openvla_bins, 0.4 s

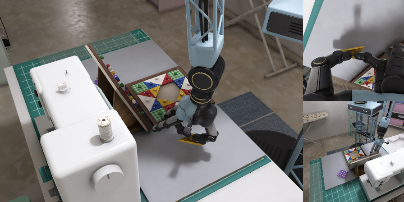R 127 116 1008, -6 69 72, -89 -36 28, 6, tips 0 -17 158, 30 116 165, 0 12 161, -30 108 169. Camera 863, -2 -72 -69

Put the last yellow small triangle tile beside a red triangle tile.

133 77 184 127 131 131 0 128 128 128 128 128 128 128 128 128 128 128 128
